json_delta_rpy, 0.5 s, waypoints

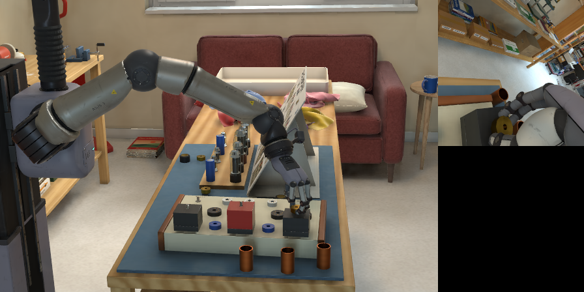R 641 -171 112, 0 0 -100, 57 -82 0, 19, tips 13 23 104, 20 53 105, 5 55 105, -8 34 48. Base. Camera 663 -1569 718, -13 94 -31, 99 13 -3

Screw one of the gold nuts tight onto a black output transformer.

{"arm": {"position": {"x": -0.9, "y": 0.4, "z": 1.0}, "rotation": {"roll": -0.3, "pitch": -0.3, "yaw": -24.7}, "grip": 0.05, "thumb": {"thumb_x": 1.4, "thumb_y": 10.2, "thumb_z": -2.5}, "index": {"index_x": -1.6, "index_y": -4.4, "index_z": -1.3}, "middle": {"middle_x": 0.1, "middle_y": -3.1, "middle_z": -1.0}, "ring": {"ring_x": 0.0, "ring_y": 1.4, "ring_z": -1.7}}, "base": {"forward": 0.0, "left": -0.2, "turn_left": 0.0}}
